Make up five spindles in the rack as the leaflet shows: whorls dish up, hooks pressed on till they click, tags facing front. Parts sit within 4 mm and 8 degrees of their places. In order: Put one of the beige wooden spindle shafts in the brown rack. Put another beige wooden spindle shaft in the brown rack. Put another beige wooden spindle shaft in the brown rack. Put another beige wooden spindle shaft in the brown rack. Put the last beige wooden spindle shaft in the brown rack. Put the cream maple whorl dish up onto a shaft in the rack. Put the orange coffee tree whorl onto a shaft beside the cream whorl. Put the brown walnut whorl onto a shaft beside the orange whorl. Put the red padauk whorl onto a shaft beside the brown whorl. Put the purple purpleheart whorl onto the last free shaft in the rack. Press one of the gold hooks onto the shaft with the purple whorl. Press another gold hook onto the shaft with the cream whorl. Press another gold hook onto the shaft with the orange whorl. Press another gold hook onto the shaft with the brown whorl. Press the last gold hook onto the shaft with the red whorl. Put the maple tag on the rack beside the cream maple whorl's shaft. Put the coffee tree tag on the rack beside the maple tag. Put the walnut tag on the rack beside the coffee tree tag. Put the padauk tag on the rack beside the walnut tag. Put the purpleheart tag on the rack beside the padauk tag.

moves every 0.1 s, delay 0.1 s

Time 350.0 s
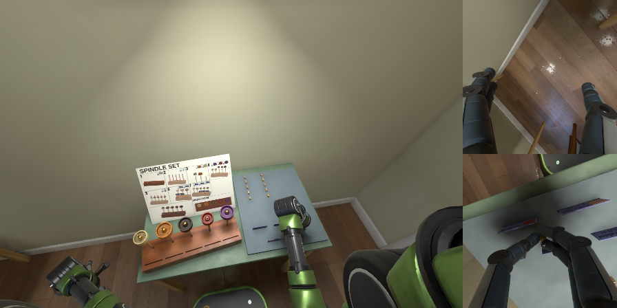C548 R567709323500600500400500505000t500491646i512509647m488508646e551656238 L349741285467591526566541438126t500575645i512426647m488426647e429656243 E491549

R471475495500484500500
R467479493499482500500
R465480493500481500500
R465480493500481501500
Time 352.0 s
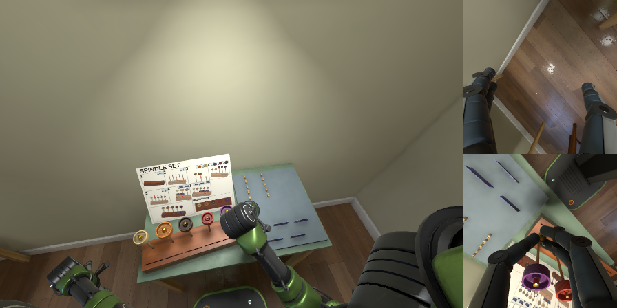C548 R512674314500600501450501414000t500491646i512509647m488508646e558656245 L350741285467591526566541438126t500575645i512426647m488426647e429656243 E491549

R470483491499481501500
R469484494499481501500
R466486497500482501500
R464489502500483500500
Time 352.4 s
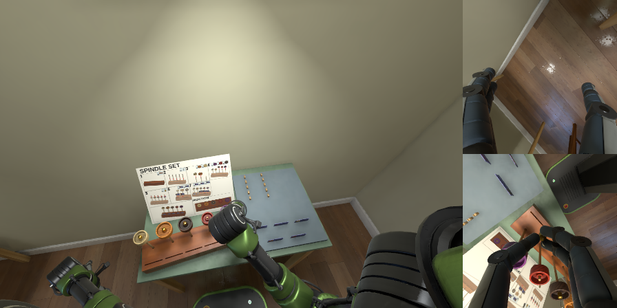C548 R501669312500600500471500404000t500491646i512509647m488508646e554657249 L350741285467591526566541438126t500575645i512426647m488426647e429656243 E491549

R462492506500483500500
R460495512500485501500
R459497516500486501500
R462499516500488501500
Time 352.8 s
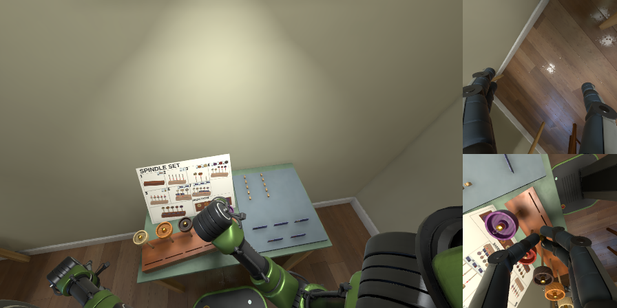C548 R488666314501600500490500400000t500491646i512509647m488508646e546657255 L350741285467591526566541438126t500575645i512426647m488426647e429656243 E491549

R468500514500490501500
R478501509500493501500
R487501506500496501500
R494501502
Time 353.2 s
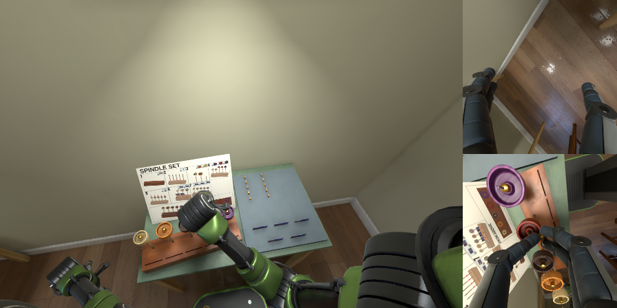C548 R476666319500600500503500400000t500491646i512509647m488508646e538655261 L350741285467591526566541438126t500575645i512426647m488426647e429656243 E491549

hold
hold
hold
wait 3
R502499499
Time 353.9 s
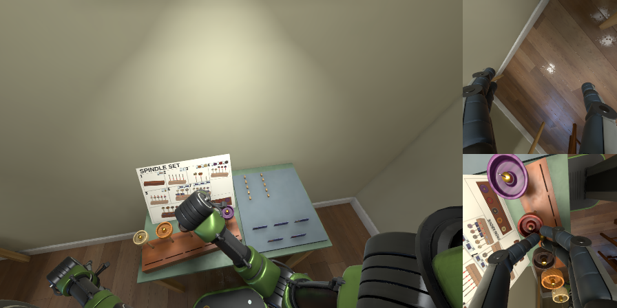C548 R474666320500600500504500400000t500491646i512509647m488508646e536655261 L350741285467591526566541438126t500575645i512426647m488426647e429656243 E491549

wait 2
R502500501
R503501503
R503503506
R504504509
R504505511
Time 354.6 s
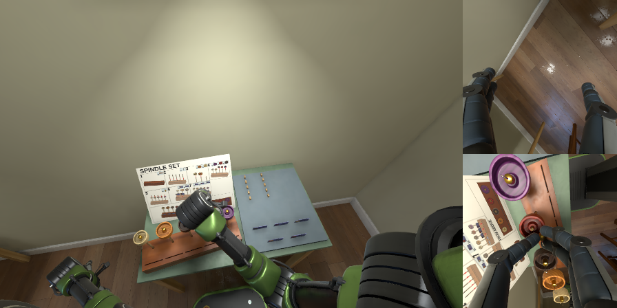C548 R475666321500600500504500400000t500491646i512509647m488508646e537655262 L350741285467591526566541438126t500575645i512426647m488426647e429656243 E491549

R504505511
R503505507
R502504504
R502502501501500500500
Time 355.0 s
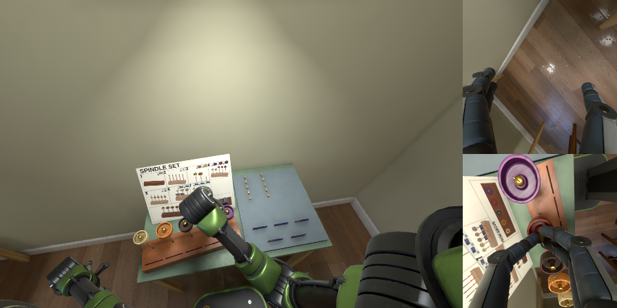C548 R476668325500600500504500400000t500491646i512509647m488508646e537655262 L350741285467591526566541438126t500575645i512426647m488426647e429656243 E491549

hold
hold
hold
hold
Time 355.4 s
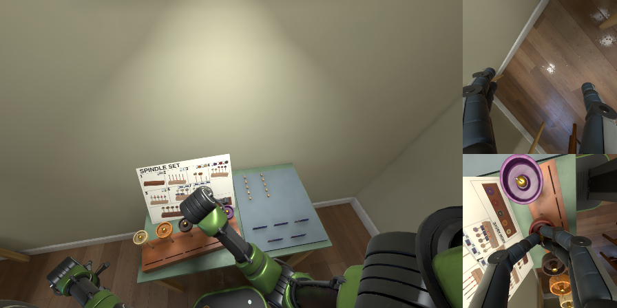C548 R476669325500600500504500400000t500491646i512509647m488508646e537655262 L350741285467591526566541438126t500575645i512426647m488426647e429656243 E491549

R501500498
R501501498
R501502498
R501502499
R500502499
hold
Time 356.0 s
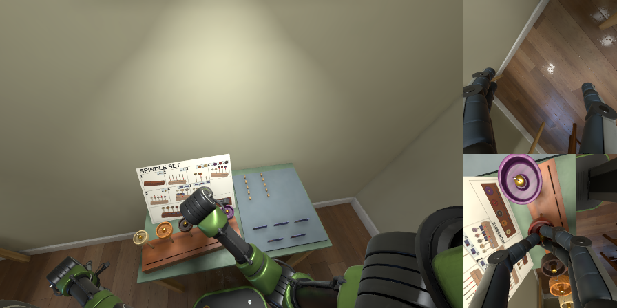C548 R476670325500600500504500400000t500491646i512509647m488508646e538655262 L350741285467591526566541438126t500575645i512426647m488426647e429656243 E491549

R500501500
R501501500
R501502500
hold
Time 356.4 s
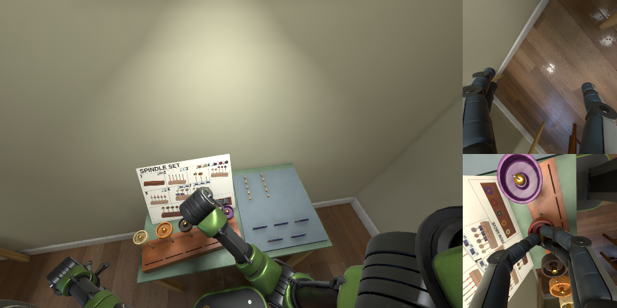C548 R476670325500600500504500400000t500491646i512509647m488508646e537655262 L350741285467591526566541438126t500575645i512426647m488426647e429656243 E491549

R501502499
R501502499
R501503499
hold
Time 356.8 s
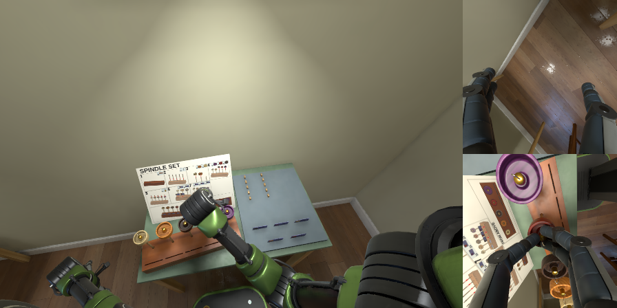C548 R476671325500600500504500400000t500491646i512509647m488508646e538655262 L350741285467591526566541438126t500575645i512426647m488426647e429656243 E491549

R501499499
hold
hold
hold
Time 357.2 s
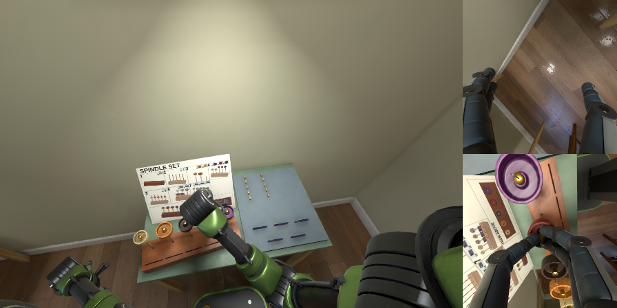C548 R476671325500600500504500400000t500492646i512509647m488508646e538655262 L350741285467591526566541438126t500575645i512426647m488426647e429656243 E491549

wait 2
R502498499
R501497499
R501497499
R501497499
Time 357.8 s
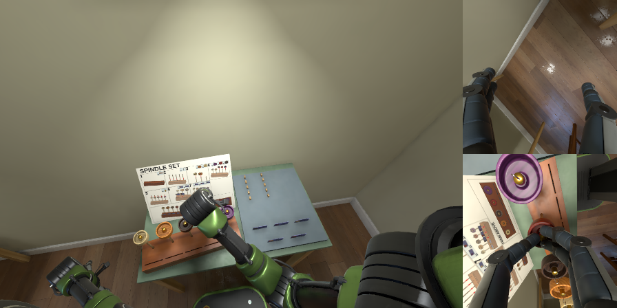C548 R476671325500600500504500400000t500492646i512509647m488508646e538655262 L350741285467591526566541438126t500575645i512426647m488426647e429656243 E491549

hold
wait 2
R502500499
R502501499
R501502499
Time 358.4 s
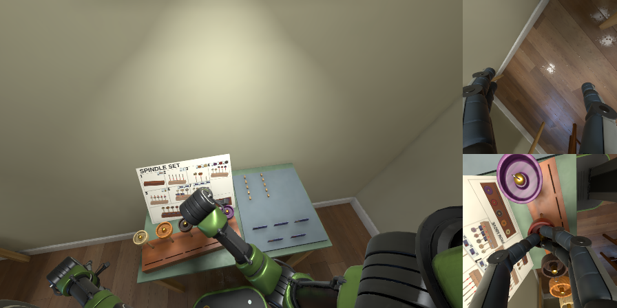C548 R476670325500600500504500400000t500492646i512509647m488508646e538655262 L350741285467591526566541438126t500575645i512426647m488426647e429656243 E491549

R501502499
hold
hold
hold
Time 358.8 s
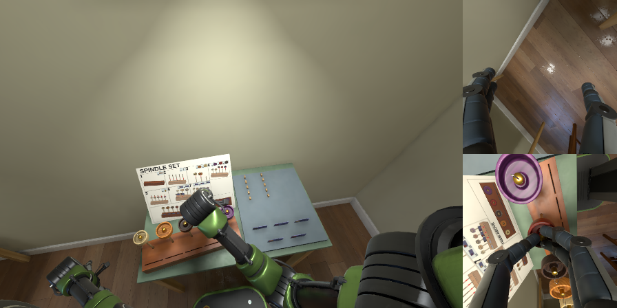C548 R476671325500600500504500400000t500492646i512509647m488508646e538655261 L350741285467591526566541438126t500575645i512426647m488426647e429656243 E491549

hold
Rt500501499i500499499m500499500
Rt500498499i500502499m500502500
Rt500495500i500504500m500504500
Rm500505500
Rt500494501i500504501m500505501
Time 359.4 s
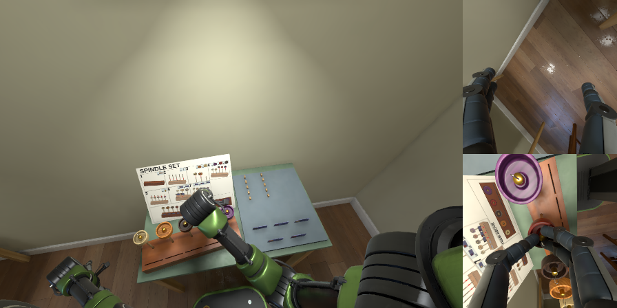C548 R476671325500600500504500400001t500491644i512510646m488509646e538655261 L350741285467591526566541438126t500575645i512426647m488426647e429656243 E491549

Rm500505501
Rt500493502i500504501m500506501
Rm500505501
R501498500t500495502
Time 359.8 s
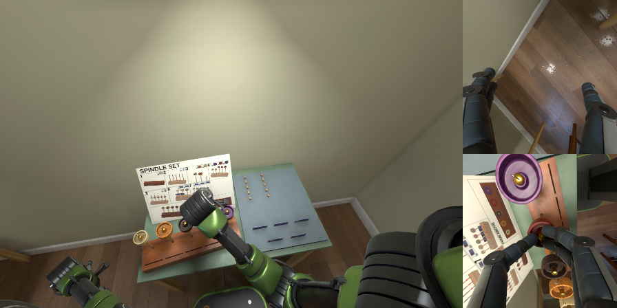C548 R476671325500600501504501400007t500488645i512512646m488511646e538655261 L350741285467591526566541438126t500575645i512426647m488426647e429656243 E491549

R501496500t500495502m500504502
R501494500
R501492500
Rt500501500i500499500m500499500
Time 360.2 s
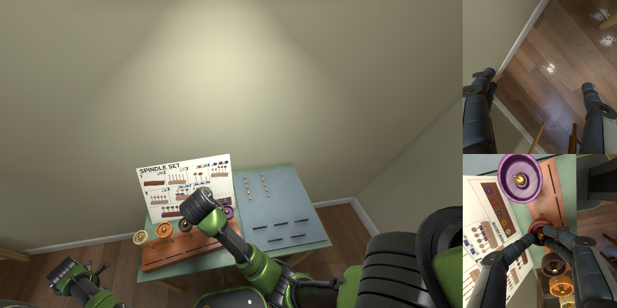C548 R476670325500600500504500400014t500483646i512514647m488515647e537655262 L350741285467591526566541438126t500575645i512426647m488426647e429656243 E491549

Rt500503499m500498499
hold
Rt500502499
Rm500499500
R501499499t500496500i500504500m500504500
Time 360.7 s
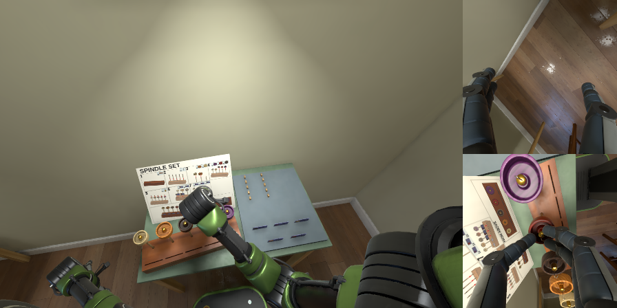C548 R476669325500600500504500400010t500486646i512513647m488513647e537655262 L350741285467591526566541438126t500575645i512426647m488426647e429656243 E491549

R501497499t500488500i500513500m500512500 L501499498
R501495499t500488500m500512500 L501499496
R501491499m500509500 L502499492
R501488499 L503499489
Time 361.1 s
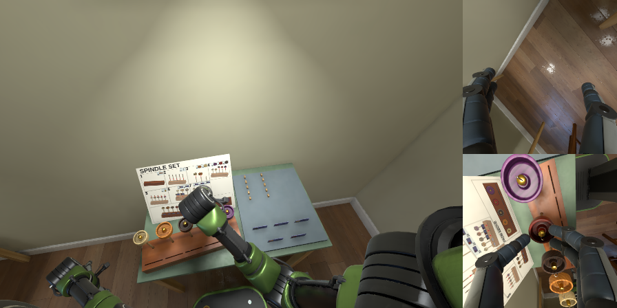C548 R476668325500600500504500400031t500475646i512523647m488523647e536655263 L350741284467591526566541438126t500575645i512426647m488426647e429656243 E491549

R501485499 L504499486
R502484499 L504499483
R502483499 L503499479
R503484499 L503499476
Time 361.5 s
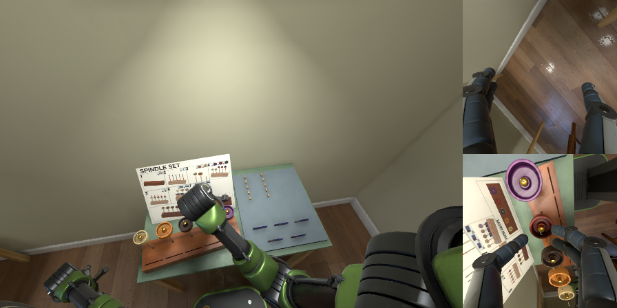C548 R476663325500600500504500400035t500473646i512526647m488526647e535654264 L351741279467591526566541438126t500575645i512426647m488426647e431656241 E491549

R506488499500500499500 L503499474
R512493500500499498500 L504499473
R523495501501499497500 L505499471
R535495502502498496500 L506498469
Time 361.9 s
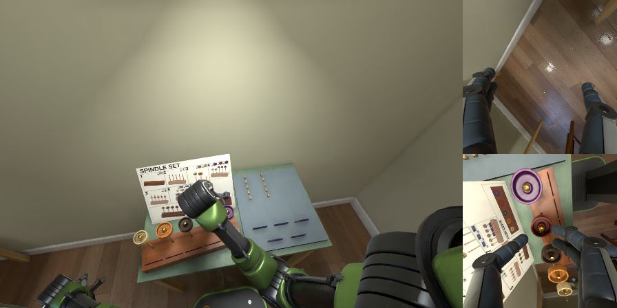C548 R478659325501600500505500400035t500473646i512526647m488526647e533654265 L351741271468591526566542438126t500575645i512426647m488426647e435656239 E491549

R547494504503498494500 L507498468
R555494505504498493500 L507498467
R558498505504498492500 L507500467
R557503504504498492500 L506501467
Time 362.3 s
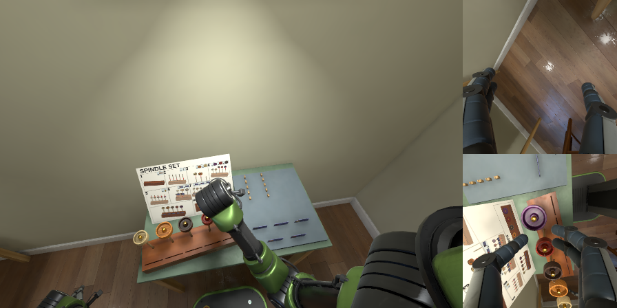C548 R493657327508600504507503400035t500473646i512526647m488526647e539655262 L353741260468591526566542438126t500575645i512426647m488426647e439657237 E491549

R555512502504497492500 L505501468
R553519501504497492500 L505500469
R552526500505497492500 L505499470
R550530501505497492500 L505498471
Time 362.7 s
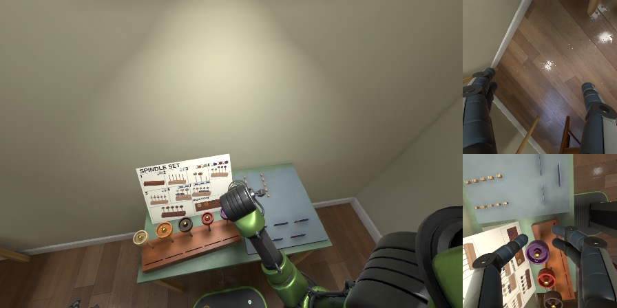C548 R512662328517598508511507401035t500473646i512526647m488526647e550657253 L354741249468591526566542438126t500575645i512426647m488426647e443657236 E491549

R547534501505497492500 L506499473
R543537500504497493500 L506500474
R538542500504497494500 L505500476
R533547500504498495500 L503500478
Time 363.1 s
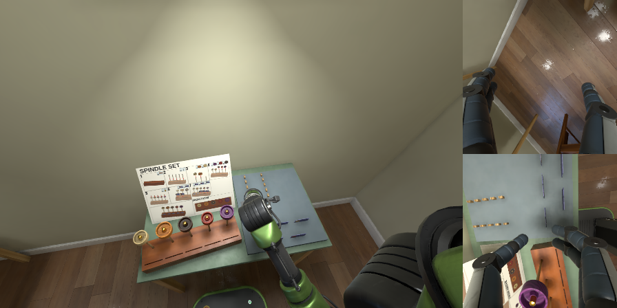C548 R528674329525596514515510402035t500473645i512526647m488526647e560655239 L356741240467591526566542438126t500575645i512426647m488426647e445657237 E491549

R527551500503498495500 L502499482
R523553500502499496500 L501500486
R518551500502499497500 L501499490
R514546499502499498500 L501499493
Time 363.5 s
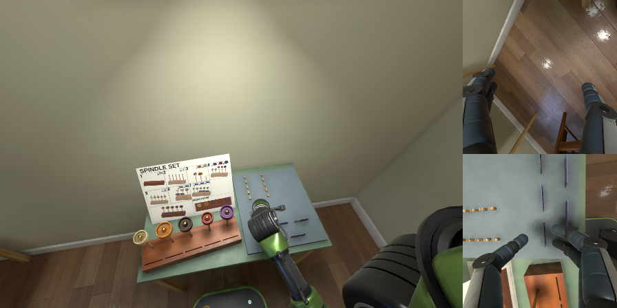C548 R537691329530594517518512402035t500473645i512526647m488526647e564653228 L356741234467591526566542438126t500575645i512426647m488426647e445657237 E491549

R510535498
R507523499501499499500
R504511499
hold
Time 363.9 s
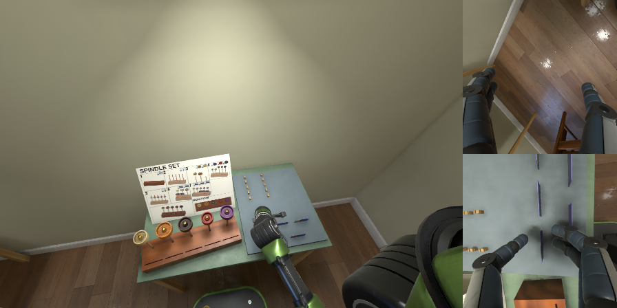C548 R541703329531593518519513403035t500473645i512526647m488526647e565652224 L357741233467591526566542438126t500575645i512426647m488426647e445657237 E491549

L500500500
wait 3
R500500500
hold
R500500501
hold
R500500500
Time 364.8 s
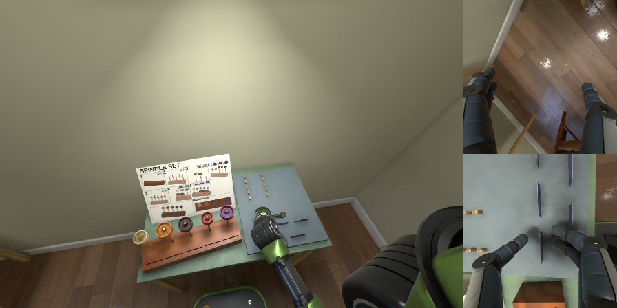C548 R541703329531593519519513403035t500473645i512526647m488526647e565651224 L357741233467591526566542438126t500575645i512426647m488426647e445657237 E491549

hold
hold
B500499500
B500492500
B500478500
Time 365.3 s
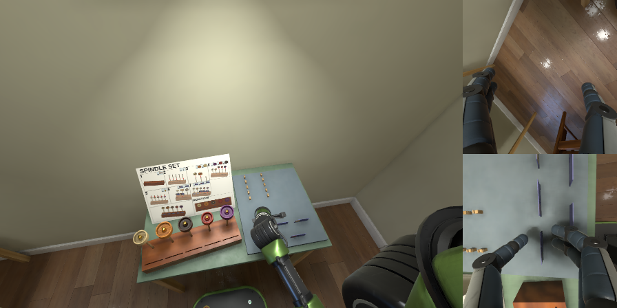C548 R541703329531593519519513403035t500473645i512526647m488526647e565651224 L357741233467591526566541438126t500575645i512426647m488426647e445657237 E491549

B500463500
B499450500
B499441500
B499437500
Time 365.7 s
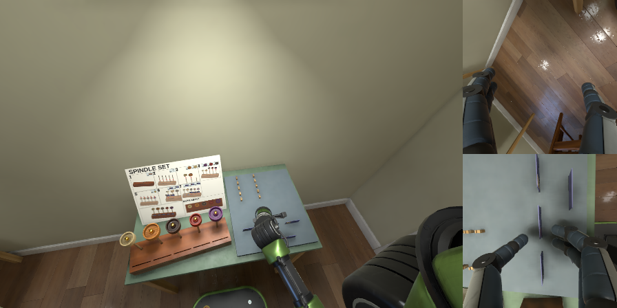C549 R544707328531593519521513403035t500473645i512526647m488526647e566656222 L361746228467591525567541439126t500575645i512426647m488426647e448661234 E491549

B499440500
B499448501
B500459501
B500474500
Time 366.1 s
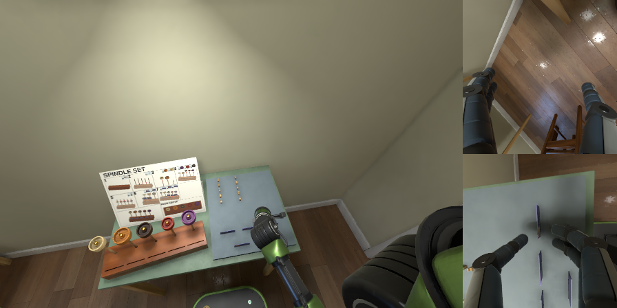C549 R542706328530593519521513403035t500473645i512526647m488526647e564654223 L359743230466591525567542439126t500575645i512426647m488426647e444660235 E491549

B500489500
hold
hold
hold
